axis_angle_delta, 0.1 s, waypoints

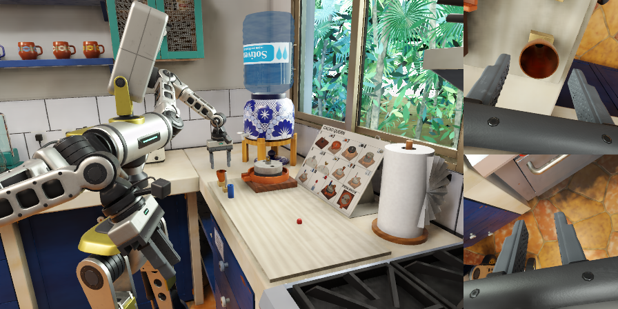R 358 -352 196, 49 13 -87, 25 -97 0, 31. L 150 488 111, 0 0 -100, -82 -57 0, 66. Base. Camera 622 -776 531, -30 92 -27, 95 30 -4

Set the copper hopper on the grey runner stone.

right position: 0.0 0.0 0.0; rotation: 0.06 -0.57 0.82 0.4
left position: 0.2 0.1 -1.3; rotation: 0.01 0.11 -0.99 0.9
base: 0.0 0.0 0.0
